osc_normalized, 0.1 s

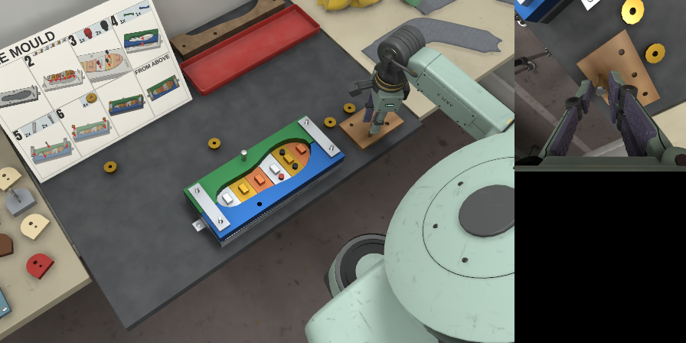R 523 -339 71, 0 0 -100, 82 -57 0, 22. Base. Camera 143 312 1038, 39 -31 -87, -60 -80 2

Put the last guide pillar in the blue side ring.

[0.000, 0.000, 0.000, 0.000, 0.000, 0.000, 0.99, 0.000, 0.000, 0.000]
